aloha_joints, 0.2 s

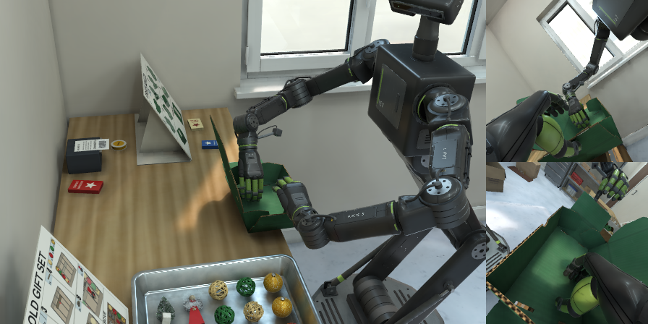R joints 50 31 -62 83 85 -65 -53, 473 -73 818, 0 0 -100, 0 100 0, 42, tips 15 18 125, 21 75 125, 4 75 125, -13 76 122, -28 78 110. L joints 69 63 -96 88 -4 60 66, 430 179 947, 4 -71 -70, -3 70 -71, 63, tips 15 -7 125, 21 -85 126, 4 -85 125, -13 -86 122, -27 -88 109. Torso joints 439. Base. Camera 805 1357 1791, -17 -85 -51, -98 19 2
[1.201, 1.101, -1.672, 1.528, -0.062, 1.040, 1.144, 0.65, 0.015, -0.007, 0.125, 0.021, -0.085, 0.126, 0.004, -0.085, 0.125, -0.013, -0.086, 0.122, -0.027, -0.088, 0.109, 0.873, 0.539, -1.080, 1.442, 1.481, -1.140, -0.925, 0.44, 0.015, 0.018, 0.125, 0.021, 0.075, 0.125, 0.004, 0.075, 0.125, -0.013, 0.076, 0.122, -0.028, 0.078, 0.110, 0.439, 0.000, 0.000, 0.000]

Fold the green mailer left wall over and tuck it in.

[1.184, 1.132, -1.668, 1.463, -0.065, 1.136, 1.127, 0.65, 0.015, -0.008, 0.125, 0.021, -0.085, 0.126, 0.004, -0.085, 0.125, -0.013, -0.086, 0.121, -0.027, -0.088, 0.109, 0.855, 0.535, -1.084, 1.425, 1.480, -1.126, -0.946, 0.43, 0.015, 0.021, 0.125, 0.021, 0.076, 0.126, 0.004, 0.075, 0.125, -0.013, 0.076, 0.121, -0.028, 0.077, 0.110, 0.439, 0.000, 0.000, 0.000]
